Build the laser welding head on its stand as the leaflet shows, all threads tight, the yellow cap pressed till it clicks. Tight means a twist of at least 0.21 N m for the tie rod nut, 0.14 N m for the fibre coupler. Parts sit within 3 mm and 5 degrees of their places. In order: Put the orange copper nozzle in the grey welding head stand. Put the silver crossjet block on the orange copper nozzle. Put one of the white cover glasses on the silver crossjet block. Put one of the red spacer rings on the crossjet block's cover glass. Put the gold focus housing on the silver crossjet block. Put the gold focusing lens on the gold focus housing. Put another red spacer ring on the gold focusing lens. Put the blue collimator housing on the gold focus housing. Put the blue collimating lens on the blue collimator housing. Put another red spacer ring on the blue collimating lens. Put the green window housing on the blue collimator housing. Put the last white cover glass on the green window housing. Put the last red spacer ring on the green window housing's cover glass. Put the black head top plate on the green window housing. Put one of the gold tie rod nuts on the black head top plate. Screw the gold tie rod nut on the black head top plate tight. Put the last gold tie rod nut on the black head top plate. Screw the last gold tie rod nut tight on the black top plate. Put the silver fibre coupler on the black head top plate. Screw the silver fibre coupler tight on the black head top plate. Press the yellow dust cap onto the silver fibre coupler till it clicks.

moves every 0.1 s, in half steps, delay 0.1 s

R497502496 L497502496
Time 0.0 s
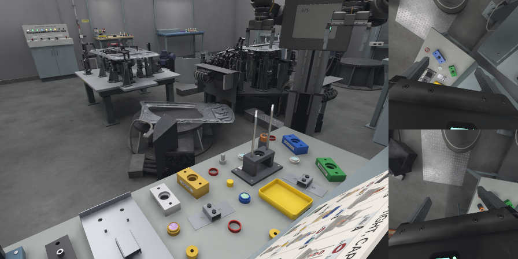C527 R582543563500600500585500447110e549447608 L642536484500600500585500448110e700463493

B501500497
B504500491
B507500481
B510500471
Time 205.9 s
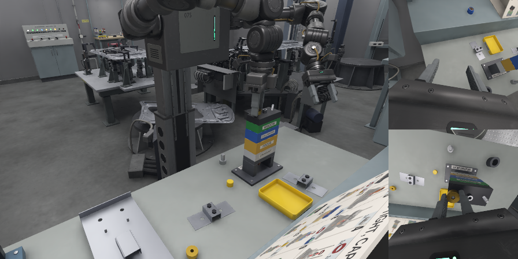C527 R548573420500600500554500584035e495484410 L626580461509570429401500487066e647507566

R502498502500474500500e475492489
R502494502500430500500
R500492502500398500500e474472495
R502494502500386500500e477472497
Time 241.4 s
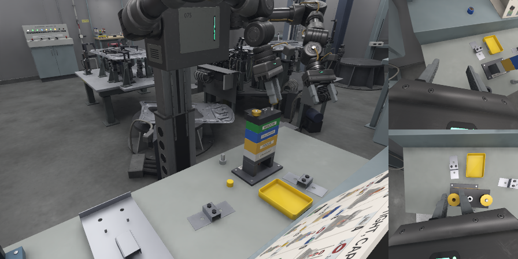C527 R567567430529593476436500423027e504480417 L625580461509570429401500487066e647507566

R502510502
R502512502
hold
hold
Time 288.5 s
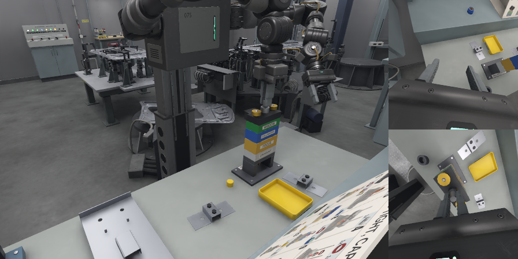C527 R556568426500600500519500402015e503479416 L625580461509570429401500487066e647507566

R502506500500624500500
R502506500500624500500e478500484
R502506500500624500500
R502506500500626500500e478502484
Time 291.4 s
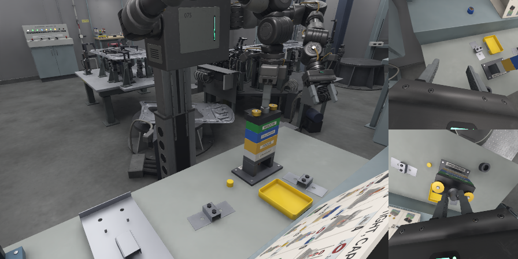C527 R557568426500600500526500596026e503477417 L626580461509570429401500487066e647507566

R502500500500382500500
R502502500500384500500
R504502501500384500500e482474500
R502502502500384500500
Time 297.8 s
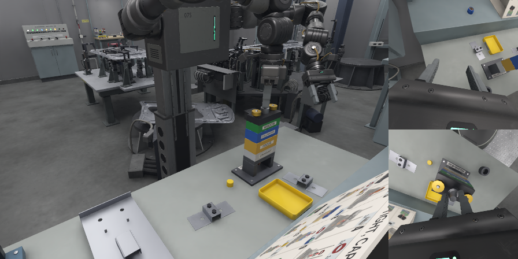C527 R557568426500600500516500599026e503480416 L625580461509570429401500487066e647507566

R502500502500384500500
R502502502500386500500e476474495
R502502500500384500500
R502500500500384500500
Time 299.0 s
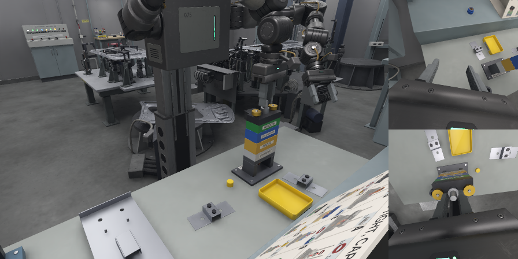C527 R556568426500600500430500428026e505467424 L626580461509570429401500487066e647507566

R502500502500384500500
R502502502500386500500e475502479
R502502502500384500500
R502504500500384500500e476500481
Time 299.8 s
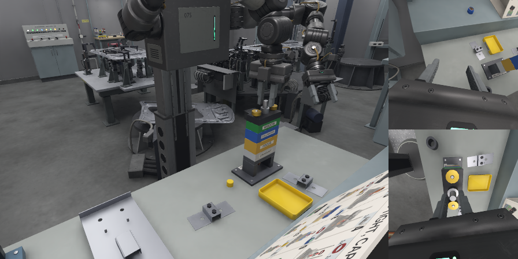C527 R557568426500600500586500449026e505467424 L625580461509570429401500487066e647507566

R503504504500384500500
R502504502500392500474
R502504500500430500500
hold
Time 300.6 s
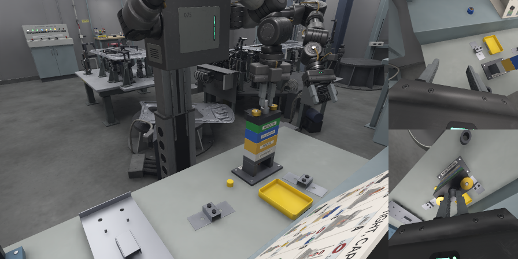C527 R556569426500600500600500505015e505466425 L626580461509570429401500487066e647507566

R502502502500620500500
R504502501500624500500
R504502501500622500500
R504502501500624500500
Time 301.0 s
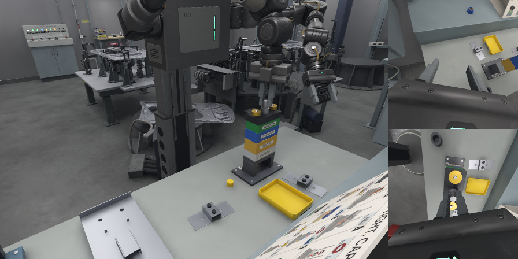C527 R556569426500600500575500434015e505470422 L625580461509570429401500487066e647507566

R504502501500622500500
R504502501500622500500e471520469
R504502501500624500500
R504502501500624500500
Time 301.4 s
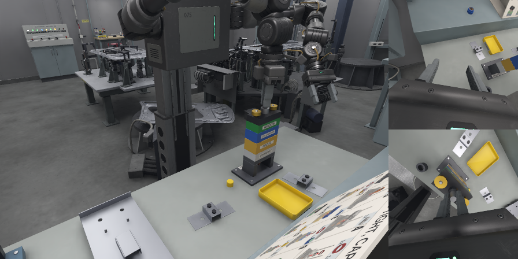C527 R556569426500600500496500400015e504475419 L625580461509570429401500487066e647507566

R504502501500624500500
R504502501500622500500e473506479
R504502501498622500500
R504502501498622500500e476496485
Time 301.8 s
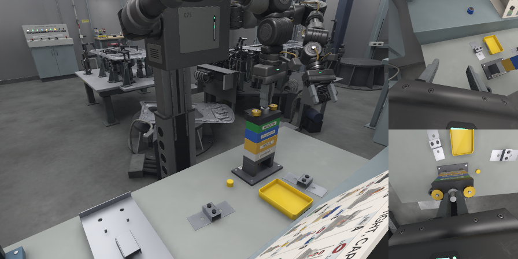C527 R556569426500600500419500441015e503479417 L625580461509570429401500487066e647507566

R504502501500622500500e474498483
R504502501500622500500e474494485
R504502501500622500500e474498483
R502502502500624500500e476496485
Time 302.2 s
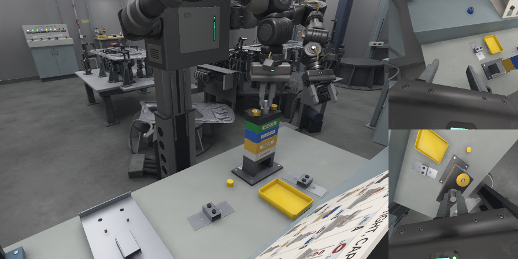C527 R556569426500600500403500526015e503479417 L625580461509570429401500487066e647507566

R502502502500624500500
R502502502500624500500e476502483
R502502502500624500500e476500483
R502502502500624500500e476496485
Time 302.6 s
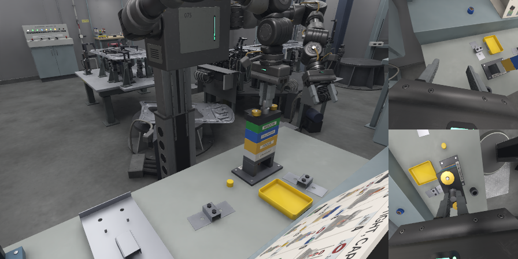C527 R556569426500600500460500592015e503479416 L626580461509570429401500487066e647507566

R502502502500622500500e476500483
R502502502500616500500
R502502502500586500500
R502502502500550500500
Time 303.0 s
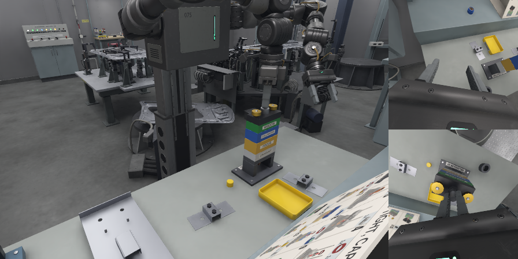C527 R556569426500600500543500590015e503480416 L626580461509570429401500487066e647507566

R502502502500524500500
hold
hold
R502502502500498500514
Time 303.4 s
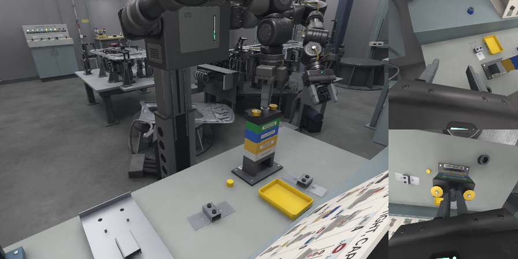C527 R556569426500600500556500583015e503481415 L626580461509570429401500487066e647507566

R502502502500498500511
hold
hold
R502502502500494500500
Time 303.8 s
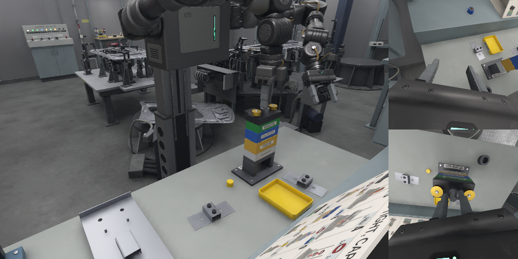C527 R556569426500600500556500583026e503481415 L626580461509570429401500487066e647507566

R502500502500458500500e478486490
R504498501500416500500
R504498501500396500500
R502500502500394500500
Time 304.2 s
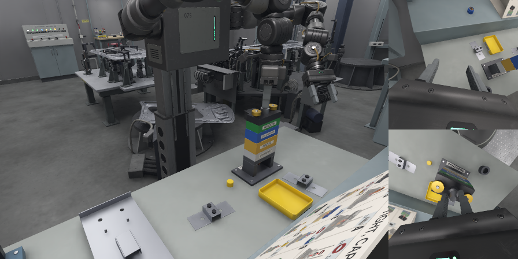C527 R557569426500600500519500598026e503479416 L626580461509570429401500487066e647507566

R502502502500392500500e481474496
R502500500498392500500
R502500500498392500500
R502502502500392500500
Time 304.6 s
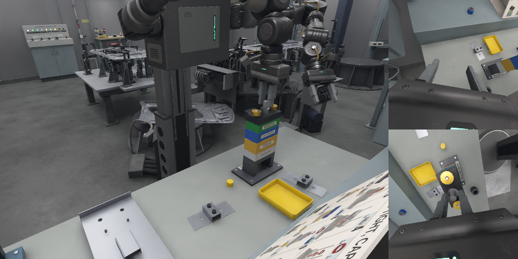C527 R556568426500600500436500577026e504473419 L626580461509570429401500487066e647507566

R504502501500392500500e482476500
R502500502500392500500
R502500502500392500500
R502500502500392500500
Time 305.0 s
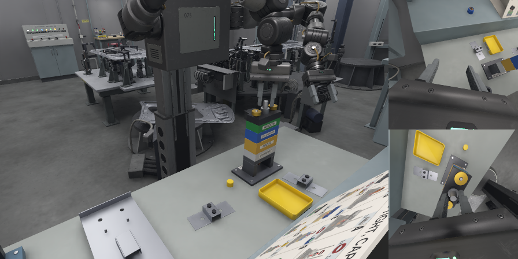C527 R557568426500600500402500519026e504470422 L626580461509570429401500487066e647507566

R502502502500392500500e482488492
R502502502500392500500
R502504500500394500500e478500482
R502504500500400500474
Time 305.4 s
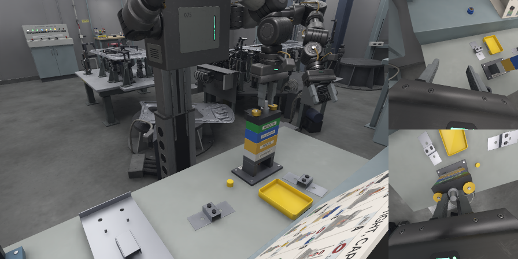C527 R556568426500600500417500444026e505467424 L626580461509570429401500487066e647507566

R502504500500436500500
hold
hold
R502502502500508500500
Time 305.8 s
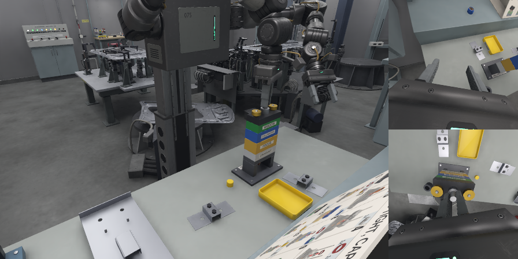C527 R556569426500600500444500417015e505467424 L626580461509570429401500487066e647507566

R502502502500550500500
R504502501500594500500
R504502501500618500500
R504502501498622500500
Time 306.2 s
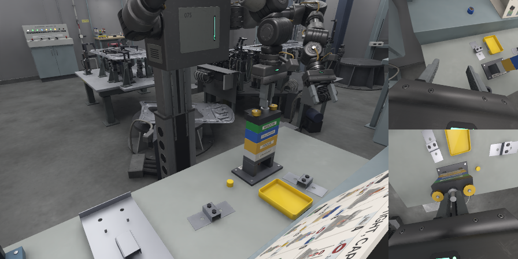C527 R556569426500600500413500450015e504469422 L626580461509570429401500487066e647507566

R504502501500624500500e473524467
R504502501500624500500
R502502502500624500500
R502502502500622500500e473522471
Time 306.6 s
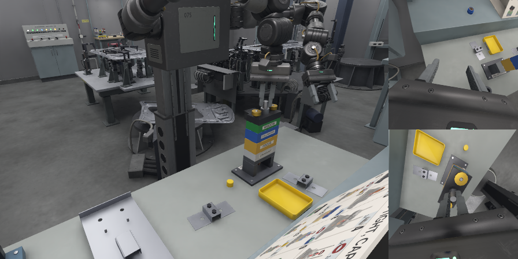C527 R556569426500600500407500537015e504475419 L626580461509570429401500487066e647507566

R502502502500624500500
R502502502500624500500e475512477
R502502502500622500500e476506481
R504502501500624500500e476498485
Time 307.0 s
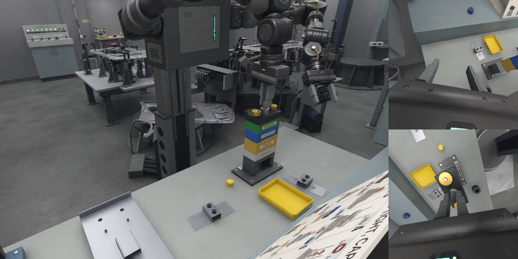C527 R556569426500600500470500596015e503479417 L626580461509570429401500487066e647507566

R504502501500624500500e474500483
R502502502500616500500
R502502502500580500500
R502502502500540500521
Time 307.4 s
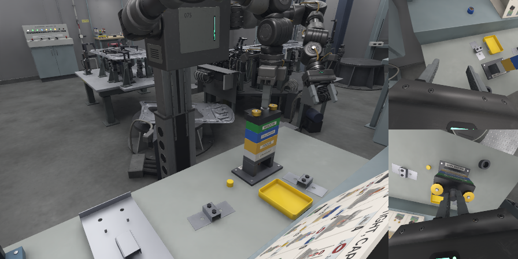C527 R557569426500600500551500586016e503480416 L626580461509570429401500487066e647507566

R502502502500516500500
hold
hold
R502502502500492500500
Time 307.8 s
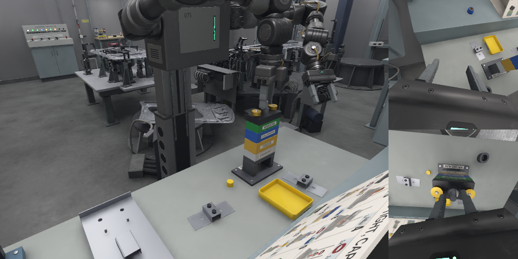C527 R557569426500600500561500579037e503481416 L626580461509570429401500487066e647507566

R502502500500456500500e477486488
R502500500500418500500
R504498501500398500500
R504500501500396500500
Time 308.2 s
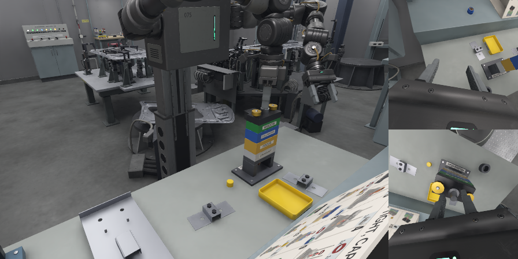C527 R556569426500600500525500597037e503479416 L626580461509570429401500487066e647507566

R502502502500396500500e481476498
R502504502498402500500
R502516500498436500500
R504528499500476500500
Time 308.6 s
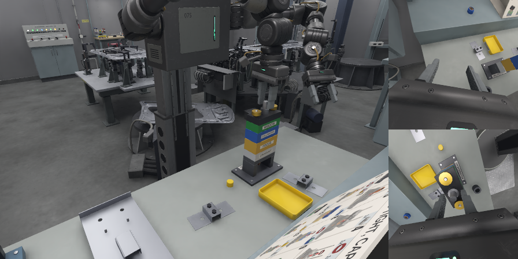C527 R557569426500600500456500590037e504474419 L626580461509570429401500487066e647507566

R504528499
R502518500500500500478
hold
hold
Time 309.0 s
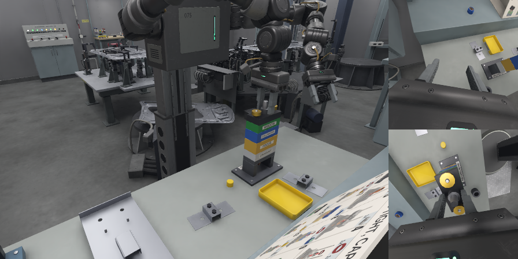C527 R556574426500600500451500587028e504477418 L626580461509570429401500487066e647507566

R504500501
R504500499500508500500
R504500499500538500500
R504500499498568500500
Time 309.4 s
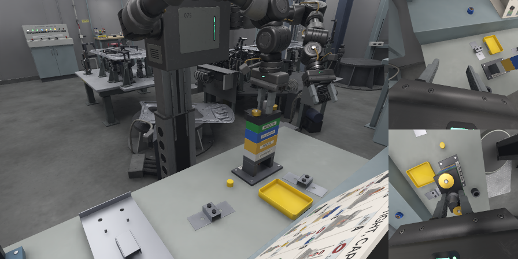C527 R556574426500600500455500589027e504478418 L625580461509570429401500487066e647507566

R504500501498568500500
R504500501500552500500
R502500500500532500500e476500483
R502500500500520500500
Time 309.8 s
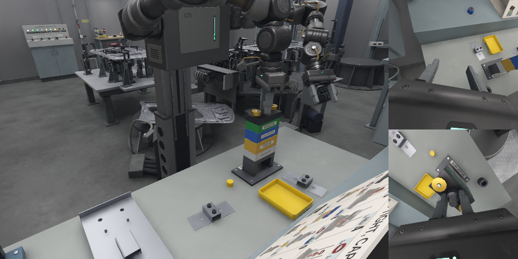C527 R557574426500600500495500600028e504481417 L626580461509570429401500487066e647507566

hold
R502500500500504500500
hold
hold
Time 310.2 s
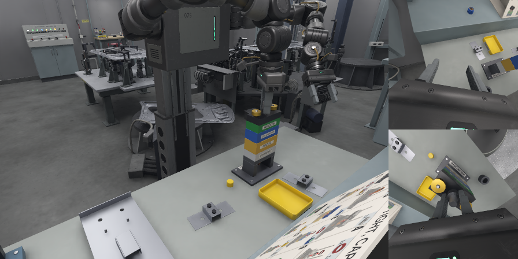C527 R557574426500600500502500600027e504480417 L626580461509570429401500487066e647507566

R502500502500514500500
R502500502500526500500
R502500502500524500500
R502500502500514500500
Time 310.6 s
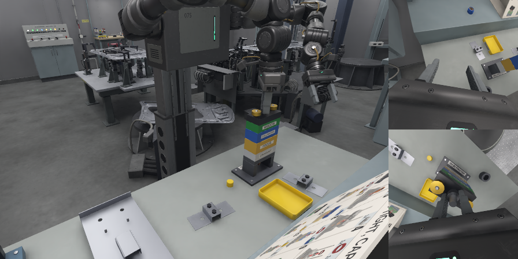C527 R557574426500600500515500599027e504481416 L626580461509570429401500487066e647507566

hold
hold
R502500502498500502515
R502500502498500502513
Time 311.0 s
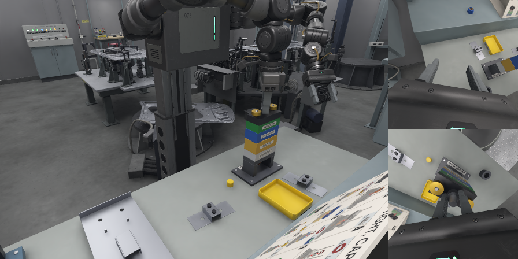C527 R557574426500600500517500598026e504481416 L626580461509570429401500487066e647507566

R502502502500500500500
hold
hold
hold
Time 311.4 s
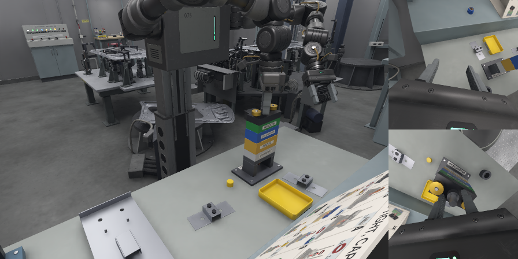C527 R557574426500600500517500598040e504481416 L626580461509570429401500487066e647507566

R502478502
R500454502500500500507
R495444505
R486452511
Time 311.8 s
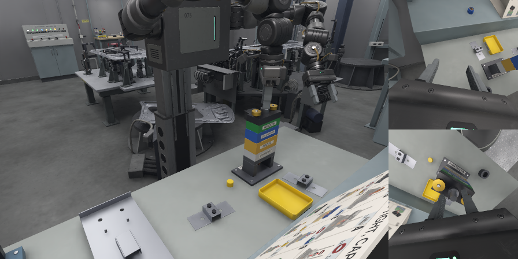C527 R556567426500600500517500598040e503478417 L626580461509570429401500487066e647507566

R464472516500498500500e446472477
R441494522500496502500
R419510531500494502500
R404518538500492500500
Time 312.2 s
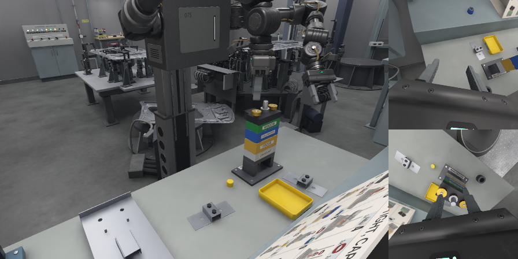C527 R547562430500600500516500599047e496473415 L626580461509570429401500487066e647507566

R394524540500492500500
R394530540500492500500e413512457
R400544531500492502500e420522459
R412558518502490502500e426540460
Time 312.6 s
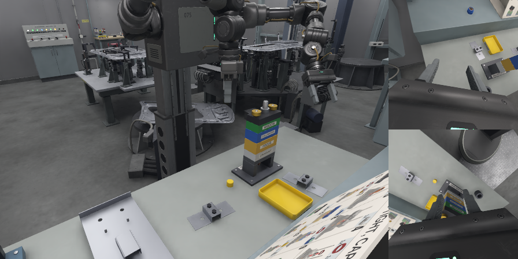C527 R524568437501600499510501600047e484474408 L625580461509570429401500487066e647507566

R436574497502490502500
R461584480500490502500
R489592459500490502500
R511596447500490500500
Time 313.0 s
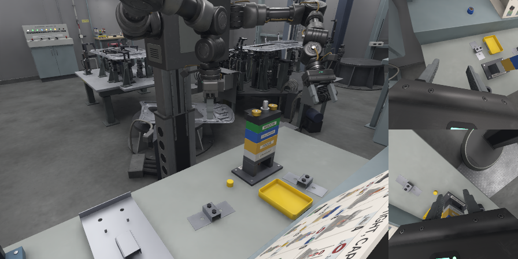C527 R512583435500600500502500600047e477484401 L625580461509570429401500487066e647507566

R530594439500492500500
R541590432498492500500e481568488
R549588431498492500500e497556495
R551586432498492500500
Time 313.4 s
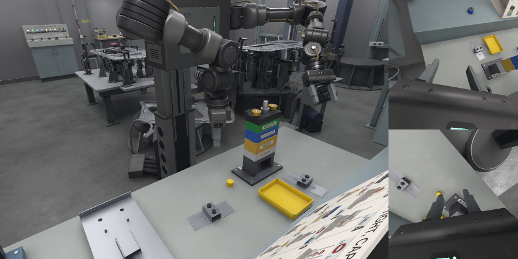C527 R518603422499600500496500600047e476501398 L625580461509570429401500487066e647507566

R550582436498494498500
R543578444500494498500
R535558454
R528540466498496498500
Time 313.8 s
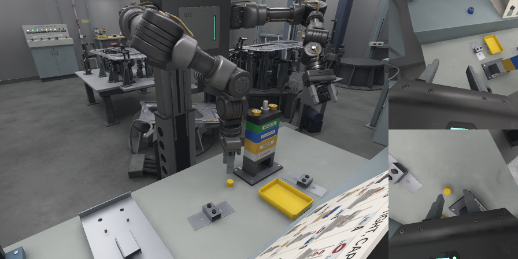C527 R527620409499600501491499600047e482512400 L626580461509570429401500487066e647507566

R517520482
R509508494
hold
hold
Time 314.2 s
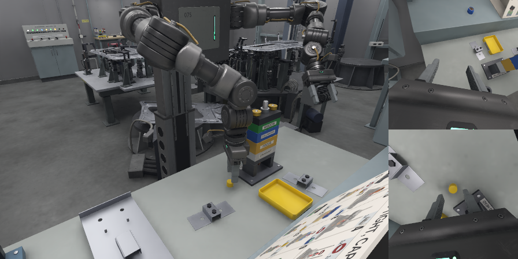C527 R530623406500600500490500599047e485517401 L626580461509570429401500487066e647507566

hold
R498516500
R494532499
R492538502
R496534501
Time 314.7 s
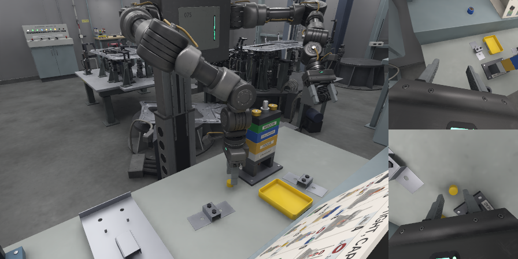C527 R529626406500600500490500600047e484519402 L626580461509570429401500487066e647507566

R500522502
hold
R502502502
R502502502500500500467
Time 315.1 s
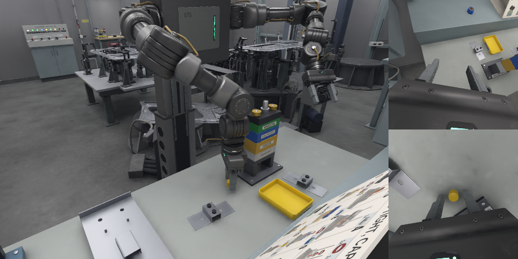C527 R529631406500600500490500600047e484522402 L626580461509570429401500487066e647507566

hold
hold
hold
hold
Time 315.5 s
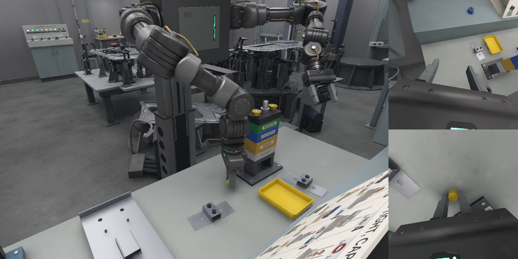C527 R529631406500600500490500600023e484522402 L626580461509570429401500487066e647507566

hold
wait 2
R500486502
R501470504e475474487
R499456506e472460485
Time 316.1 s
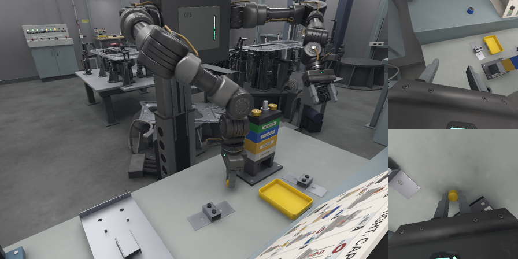C527 R528630406500600500490500600022e484522402 L626580461509570429401500487066e647507566

R496452511500498500500
R496458511
R497472507500498502500
R499486504
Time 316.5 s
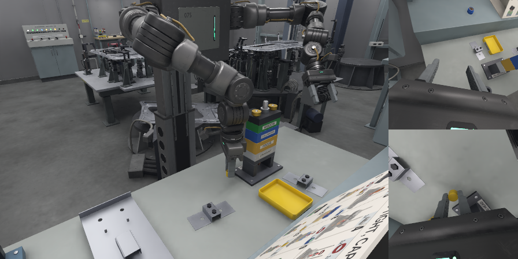C527 R528620407501600499489501599022e482514400 L626580461509570429401500487066e647507566

hold
hold
hold
R497480507500498500500
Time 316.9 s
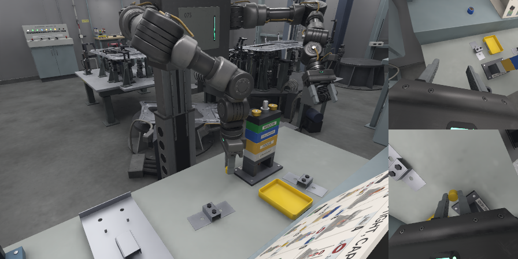C527 R527618407500600500489500599022e482512400 L626580461509570429401500487066e647507566

R495456513500496500500
R492430518502494500500
R487414525502492500500e452438487
R485400528500492500500e453424491
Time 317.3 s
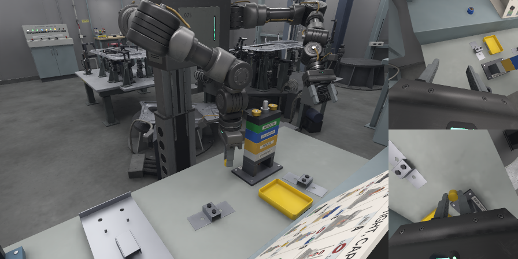C527 R526610409500600500486500599022e479507399 L626580461509570429401500487066e647507566

R486396530500492502500e454422495
R494392528500492502500e459426500
R504392528500490502500e464426505
R520394528500490502500e478426513
